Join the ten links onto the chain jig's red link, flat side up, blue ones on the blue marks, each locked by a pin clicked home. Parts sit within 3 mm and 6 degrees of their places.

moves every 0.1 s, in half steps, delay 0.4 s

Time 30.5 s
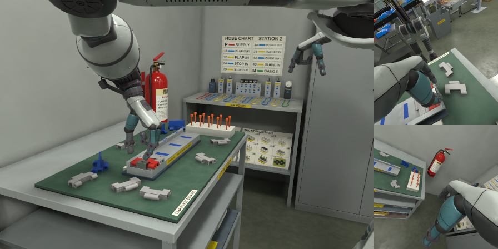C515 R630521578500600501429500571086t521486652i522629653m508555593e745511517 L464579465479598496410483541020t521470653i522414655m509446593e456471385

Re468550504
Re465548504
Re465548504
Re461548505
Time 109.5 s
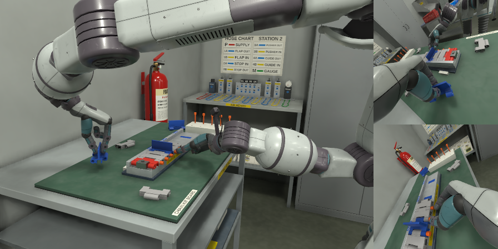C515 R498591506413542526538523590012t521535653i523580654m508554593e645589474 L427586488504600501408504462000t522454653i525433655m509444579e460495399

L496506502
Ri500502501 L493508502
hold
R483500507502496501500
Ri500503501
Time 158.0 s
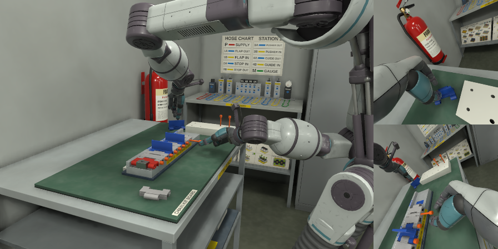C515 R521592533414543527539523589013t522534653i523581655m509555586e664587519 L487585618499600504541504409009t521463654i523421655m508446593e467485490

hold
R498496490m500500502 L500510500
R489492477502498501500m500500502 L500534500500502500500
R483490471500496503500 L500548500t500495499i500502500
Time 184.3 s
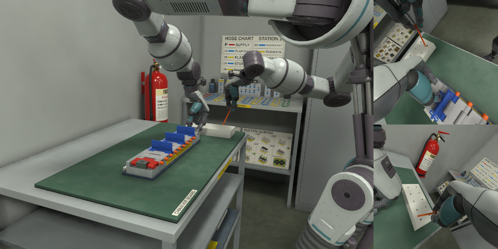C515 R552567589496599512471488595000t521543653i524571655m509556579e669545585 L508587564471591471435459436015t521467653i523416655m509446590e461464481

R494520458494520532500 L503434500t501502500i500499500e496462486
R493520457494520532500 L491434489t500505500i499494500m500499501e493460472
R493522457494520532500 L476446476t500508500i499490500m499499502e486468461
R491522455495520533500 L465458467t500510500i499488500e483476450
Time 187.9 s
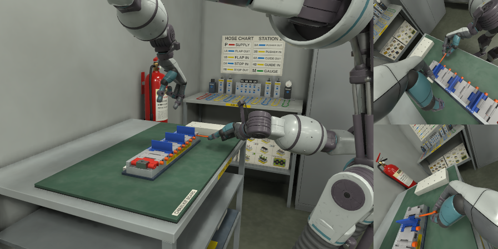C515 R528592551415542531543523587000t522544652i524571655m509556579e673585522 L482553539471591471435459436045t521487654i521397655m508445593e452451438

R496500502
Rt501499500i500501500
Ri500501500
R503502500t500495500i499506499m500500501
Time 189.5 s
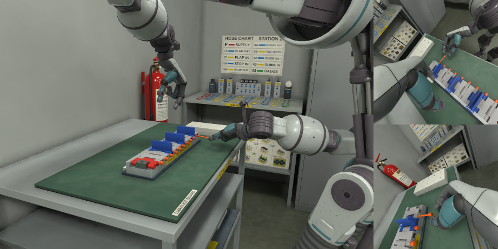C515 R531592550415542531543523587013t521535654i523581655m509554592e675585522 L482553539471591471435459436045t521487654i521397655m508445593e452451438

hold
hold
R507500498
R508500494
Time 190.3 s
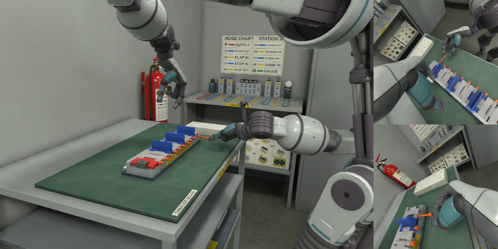C515 R531592550415543531543523587013t521535654i523581655m509554592e675585522 L481553539471591471435459436045t521487654i521397655m508445593e452451438

R479498503e482502511
R474494509
R471496512
R468498512
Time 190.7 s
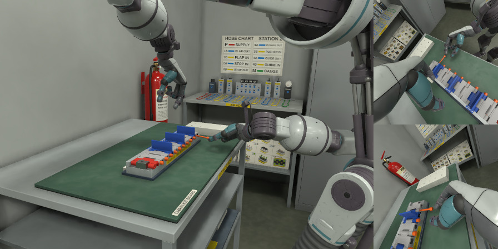C515 R530591545413541526538523590013t521535654i523581655m509554592e676584522 L482553539471591471435459436045t521487654i521397655m508445593e452451438

R467500513
R461498517e467500513
R460500518
R461500517
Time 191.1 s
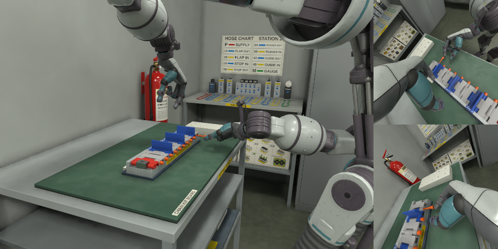C515 R525591547413542526538523590012t521535654i523581655m509554592e672585523 L482553539471591471435459436045t521487654i521397655m508445593e452451438

R466500515
R470498513
R478498510
R483498507
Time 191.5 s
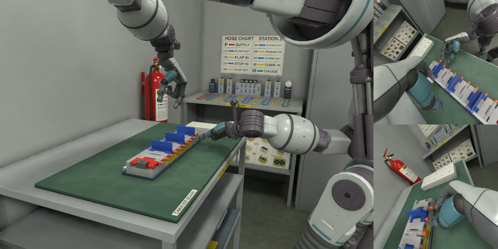C515 R519591549413542526538523590012t521535654i523581655m509554592e666585524 L482553539471591471435459436045t521487654i521397655m508445593e452451438

hold
hold
hold
hold
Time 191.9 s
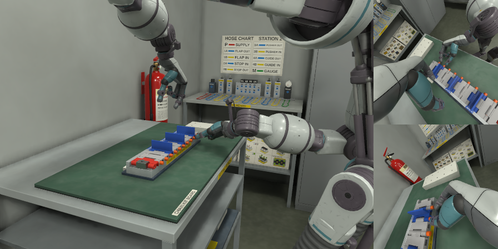C515 R516590550413542526538523589012t521535654i523580655m509554592e662586524 L482553538471591471435459436045t521487654i521397655m508445593e452451438

L496504502
L495506503
hold
hold
L496504502
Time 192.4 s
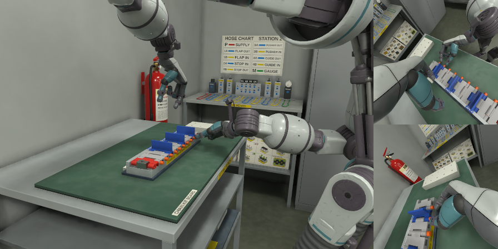C515 R516590550413542527539523589012t521535654i523581655m509554592e662586523 L482553538471591471435459436045t521487654i521397655m508445593e452451438

hold
R486500507
R503500500e514496512
R524500491t500499500i500503501e532496509
R540498487500496500500t500495500i499506500
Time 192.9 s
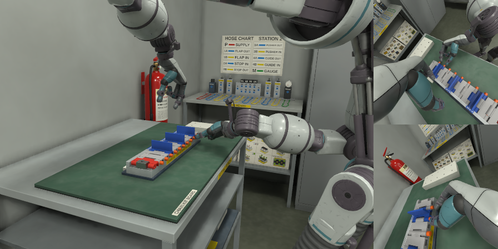C515 R516590550413542527539523589012t521535654i523581655m509554592e662586523 L482553539471591471435459436045t521487654i521397655m508445593e452452438

R550490485t500492500i499508500
R549476495t500489499i499509499
R544470501t500489500i499510500
R536466510t500488500i499511500e532490515
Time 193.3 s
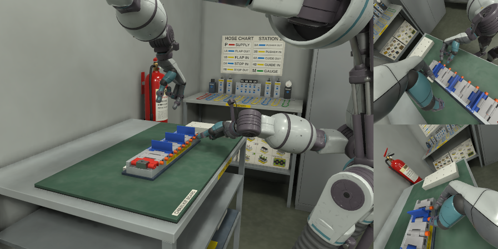C515 R519590549413542526538523590013t521535654i523582655m509554592e664585525 L481554539471591471435459436045t521487654i521397655m508445593e452452438

R532462515t500488500i499511500e525490520
R531460516e524490518
R531460514e524490515
R531458514e522490517
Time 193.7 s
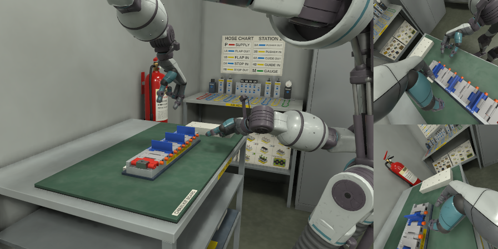C515 R529586548413542525537523590031t521523653i522594655m509554592e674584525 L481553539471591471435459436045t521487654i521397655m508445593e452452438

R532460515e522490517
R532462515e522490517
R531458516e521488516
R529460515e521488516
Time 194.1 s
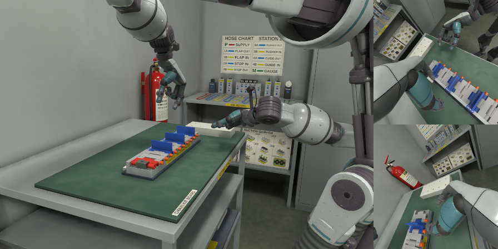C515 R535577552412542525537523590045t521513653i521602655m509554592e679582528 L481553539471591471435459436045t521487654i521397655m508445593e452452439

R531462514e521490516
R525468511e515492513
R517478507e511494509
Re505496504
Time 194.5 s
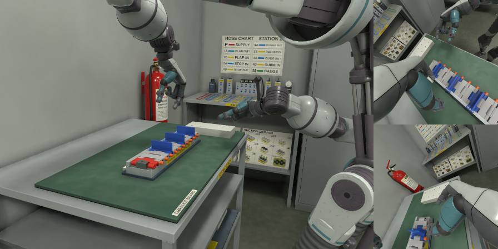C515 R541570554412542525537523590046t521513653i521603655m509554592e683580532 L481553539471591471435459436045t521487654i521397655m508445593e452452438

R502496501
hold
hold
hold
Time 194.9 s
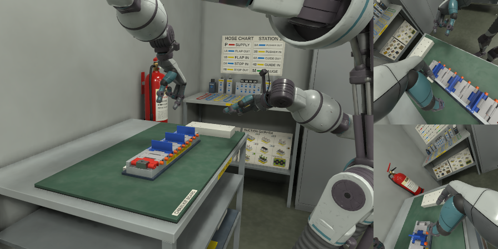C515 R546564557412542525537523590046t521513653i521603655m509554592e687578535 L481554539471591471435459436045t521487654i521397655m508445593e451452438

hold
L501498498
L503496500
L503496500
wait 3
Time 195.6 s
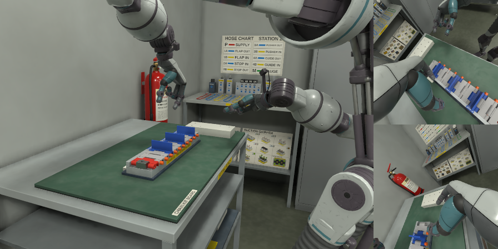C515 R546563557413542525537523590046t521513653i521603655m509554592e687578535 L481553539471591471435459436045t521487654i521397655m508445593e452452438

hold
hold
hold
hold
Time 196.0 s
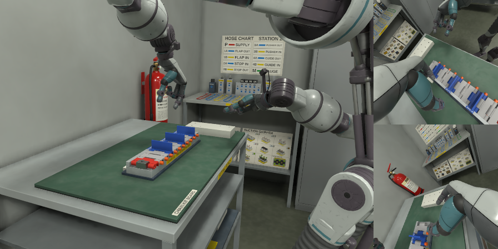C515 R546563557413542525537523590046t521513653i521603655m509554592e687578535 L482553539471591471435459436045t521487654i521397655m508445593e452452438

hold
hold
hold
hold
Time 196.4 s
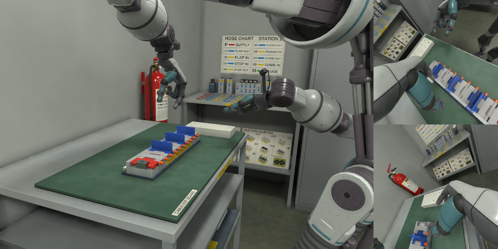C515 R546563557413542525537523590046t521513653i521603655m509554592e687578535 L482553539471591471435459436045t521487654i521397655m508445593e452452438

hold
hold
hold
hold
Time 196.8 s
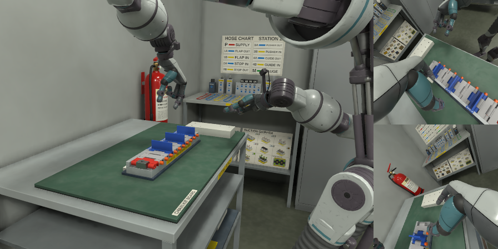C515 R546563557413542525537523590046t521513653i521603655m509554592e687578535 L482553539471591471435459436045t521487654i521397655m508445593e452452438

done
